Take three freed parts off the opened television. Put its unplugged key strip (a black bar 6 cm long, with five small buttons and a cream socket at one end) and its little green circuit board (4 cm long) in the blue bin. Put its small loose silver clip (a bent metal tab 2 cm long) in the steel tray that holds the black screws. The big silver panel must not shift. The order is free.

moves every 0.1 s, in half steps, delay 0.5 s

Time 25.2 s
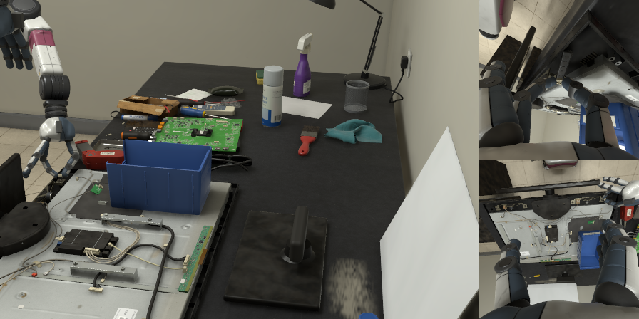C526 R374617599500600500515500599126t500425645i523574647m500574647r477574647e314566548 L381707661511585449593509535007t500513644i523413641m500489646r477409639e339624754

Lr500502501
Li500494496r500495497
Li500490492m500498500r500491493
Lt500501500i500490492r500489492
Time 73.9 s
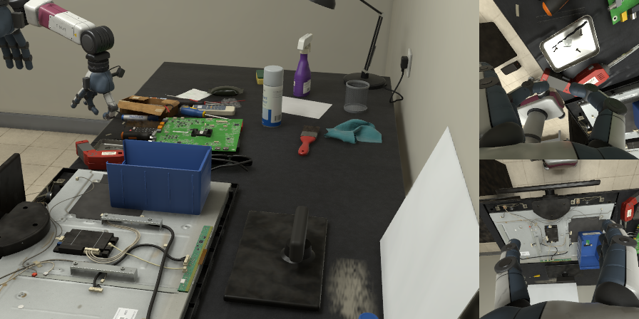C526 R374617599500600500515500599126t500425645i523574647m500574647r477574647e314565548 L397685715498600502575503434029t500524629i523400631m500478631r477398630e331619757

hold
hold
hold
hold
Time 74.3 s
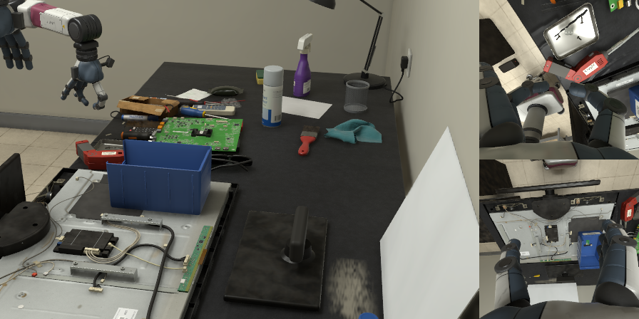C526 R374616599500600500515500599126t500425645i523574647m500574647r477574647e314565548 L393680713499600500575501434029t500524629i523400631m500478631r477398629e329622759

L500500500
hold
hold
hold
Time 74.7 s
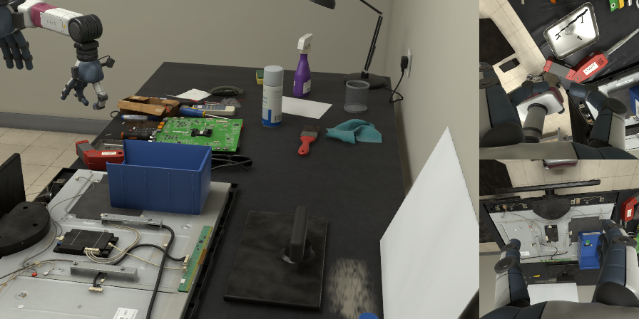C526 R374617599500600500515500599126t500425645i523574647m500574647r477574647e314565548 L393680713499600500575501434029t500524629i523400631m500478631r477398629e329622759

hold
hold
hold
hold
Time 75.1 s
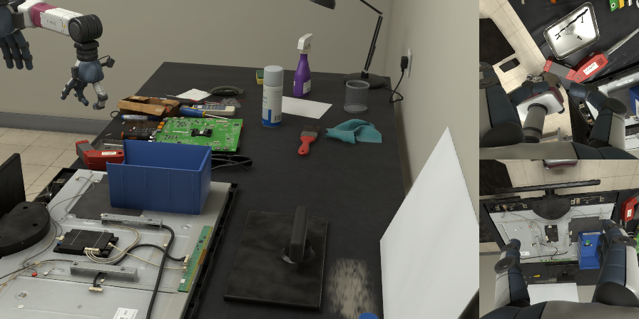C526 R374617599500600500515500599126t500425645i523574647m500574647r477574647e314565548 L393680713499600500575501434029t500524629i523400631m500478631r477398629e329622759

hold
hold
hold
hold
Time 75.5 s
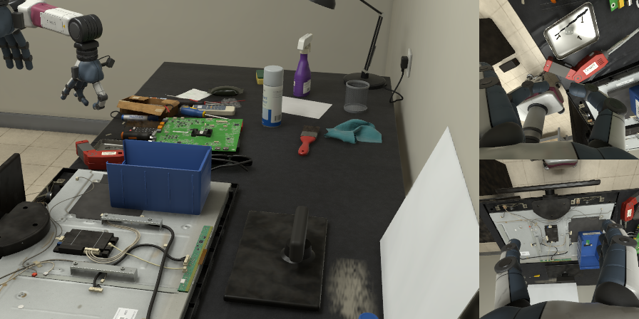C526 R374617599500600500515500599126t500425645i523574647m500574647r477574647e314565548 L393680713499600500575501434029t500524629i523400631m500478631r477398629e329622759

done
